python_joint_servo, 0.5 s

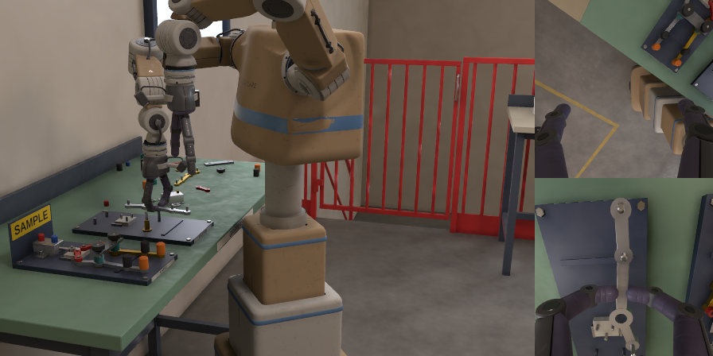R joints 91 -6 -108 88 -72 1 135, 332 -32 932, 0 0 -100, 66 75 0, 7, tips 0 -14 129, 0 10 130. L joints 143 42 -127 118 -74 33 -112, 338 316 1152, 0 0 -100, 0 -100 0, 126, tips 0 75 146, 0 -74 147. Torso joints 591. Base. Camera 609 1573 1472, -32 -91 -27, -94 34 0
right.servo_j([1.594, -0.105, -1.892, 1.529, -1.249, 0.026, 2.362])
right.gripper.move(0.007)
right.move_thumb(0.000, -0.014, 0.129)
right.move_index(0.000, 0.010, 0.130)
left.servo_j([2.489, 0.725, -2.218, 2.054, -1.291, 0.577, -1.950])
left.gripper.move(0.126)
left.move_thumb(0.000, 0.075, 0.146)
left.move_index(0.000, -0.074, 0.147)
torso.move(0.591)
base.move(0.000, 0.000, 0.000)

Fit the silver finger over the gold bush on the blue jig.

right.servo_j([1.544, -0.071, -1.914, 1.507, -1.193, -0.002, 2.307])
right.gripper.move(0.000)
right.move_thumb(0.000, -0.010, 0.127)
right.move_index(0.000, 0.003, 0.127)
left.servo_j([2.489, 0.727, -2.219, 2.054, -1.291, 0.576, -1.952])
